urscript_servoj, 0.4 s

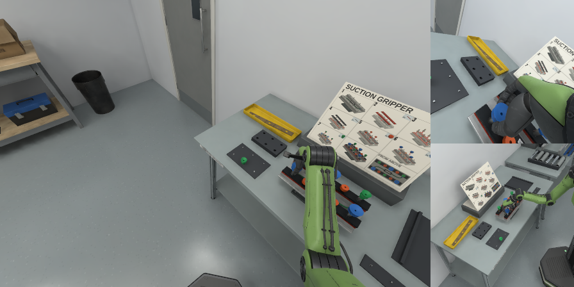R joints 21 10 97 -83 16, 586 -246 999, 0 0 -100, 96 -29 0, 32, tips 16 22 125, 24 68 125, 6 69 126, -10 42 56. Torso joints 844. Base. Camera 127 13 1598, 66 11 -74, 17 -99 0
servoj([0.3717, 0.1814, 1.6893, -1.4446, 0.2805])
rq_move(171)
set_thumb([0.016, 0.022, 0.125])
set_index([0.024, 0.068, 0.125])
set_middle([0.006, 0.069, 0.126])
set_ring([-0.010, 0.042, 0.056])
set_torso([0.844])
set_base([0.000, 0.000, 0.0000])

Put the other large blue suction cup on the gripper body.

servoj([0.3621, 0.1809, 1.6480, -1.3947, 0.2752])
rq_move(215)
set_thumb([0.019, 0.059, 0.111])
set_index([0.022, 0.051, 0.120])
set_middle([0.005, 0.051, 0.119])
set_ring([-0.010, 0.043, 0.056])
set_base([0.000, 0.000, -0.0004])
